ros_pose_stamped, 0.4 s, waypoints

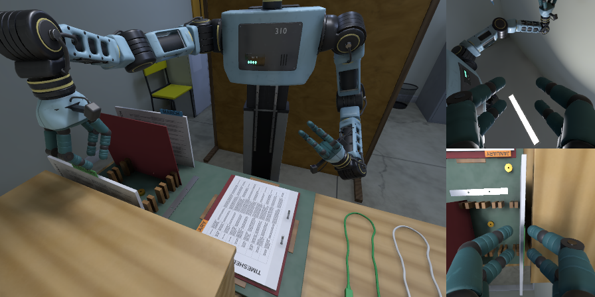R 616 -324 267, 2 1 -100, 98 -20 2, 18, tips 19 -17 131, 19 17 131, -19 17 131, -19 -17 131. L 303 151 184, 17 -72 67, 93 34 13, 39, tips 18 28 131, 19 -28 131, -19 -28 131, -19 28 131. Base. Camera 889 37 519, -79 -21 -57, -23 97 -5
right_pose: {position: {x: 0.6156, y: -0.3238, z: 0.2668}, orientation: {x: 0.776, y: 0.631, z: 0.010, w: 0.001}}
right_gripper: {position: 0.0182}
right_thumb: {thumb_x: 0.0185, thumb_y: -0.0174, thumb_z: 0.1310}
right_index: {index_x: 0.0186, index_y: 0.0170, index_z: 0.1309}
right_middle: {middle_x: -0.0186, middle_y: 0.0166, middle_z: 0.1309}
right_ring: {ring_x: -0.0186, ring_y: -0.0165, ring_z: 0.1306}
left_pose: {position: {x: 0.3025, y: 0.1507, z: 0.1836}, orientation: {x: 0.276, y: 0.294, z: -0.504, w: 0.764}}
left_gripper: {position: 0.0393}
left_thumb: {thumb_x: 0.0184, thumb_y: 0.0278, thumb_z: 0.1311}
left_index: {index_x: 0.0186, index_y: -0.0277, index_z: 0.1307}
left_middle: {middle_x: -0.0186, middle_y: -0.0282, middle_z: 0.1313}
left_ring: {ring_x: -0.0186, ring_y: 0.0284, ring_z: 0.1313}
base: {forward: 0.0000, left: 0.0000, turn_left: 0.000}

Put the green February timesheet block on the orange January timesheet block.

right_pose: {position: {x: 0.6144, y: -0.3341, z: 0.2649}, orientation: {x: 0.782, y: 0.624, z: 0.002, w: 0.000}}
right_gripper: {position: 0.0202}
right_thumb: {thumb_x: 0.0185, thumb_y: -0.0183, thumb_z: 0.1312}
right_index: {index_x: 0.0186, index_y: 0.0181, index_z: 0.1313}
right_middle: {middle_x: -0.0186, middle_y: 0.0177, middle_z: 0.1314}
right_ring: {ring_x: -0.0186, ring_y: -0.0176, ring_z: 0.1311}
left_pose: {position: {x: 0.2968, y: 0.1532, z: 0.1829}, orientation: {x: 0.246, y: 0.296, z: -0.515, w: 0.766}}
left_gripper: {position: 0.0391}
left_thumb: {thumb_x: 0.0184, thumb_y: 0.0277, thumb_z: 0.1310}
left_index: {index_x: 0.0186, index_y: -0.0277, index_z: 0.1306}
left_ring: {ring_x: -0.0186, ring_y: 0.0285, ring_z: 0.1312}
base: {forward: -0.0001, left: 0.0001, turn_left: 0.000}
